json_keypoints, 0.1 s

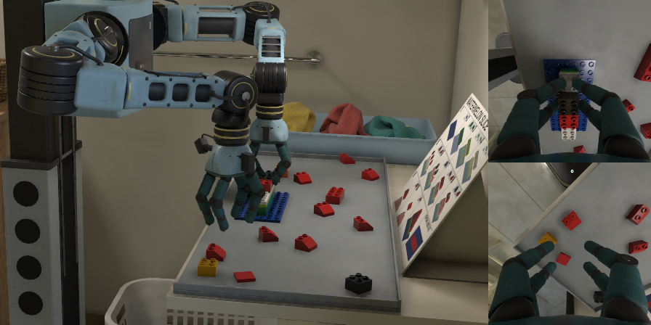R 359 -340 100, 1 0 -100, 64 77 1, 42, tips 18 -30 131, 19 29 131, -19 30 131, -19 -29 131. L 384 54 65, 0 0 -100, 100 -2 0, 7, tips 18 11 131, 19 -12 132, -19 -22 131, -19 19 130. Base. Camera 552 -1675 559, -12 96 -26, 99 13 3
{"right": {"points": [358.7, -340.9, 220.0, 339.4, -364.2, 99.9, 379.2, -316.6, 100.2], "thumb": [18.5, -29.5, 130.8], "index": [18.6, 28.8, 130.7], "middle": [-18.6, 29.6, 131.0], "ring": [-18.6, -29.1, 131.3]}, "left": {"points": [383.6, 53.9, 184.7, 397.6, 53.5, 64.8, 370.6, 54.0, 64.7], "thumb": [18.1, 11.0, 131.0], "index": [18.6, -12.3, 131.9], "middle": [-18.6, -21.6, 130.6], "ring": [-18.6, 19.1, 130.5]}, "base": [0.0, 0.0, 0.000]}

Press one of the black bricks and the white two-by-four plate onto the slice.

{"right": {"points": [359.9, -341.0, 219.9, 340.2, -364.4, 99.7, 380.2, -316.6, 100.1], "thumb": [18.4, -30.2, 130.7], "index": [18.6, 29.6, 130.6], "middle": [-18.6, 29.3, 131.0], "ring": [-18.6, -29.5, 131.2]}, "left": {"points": [383.4, 54.1, 168.6, 393.5, 53.8, 48.6, 373.5, 54.2, 48.6], "thumb": [18.1, -17.0, 113.5], "index": [18.6, 29.7, 100.0], "middle": [-18.6, 19.2, 105.8], "ring": [-18.6, -20.6, 106.0]}, "base": [-0.1, -0.1, 0.000]}
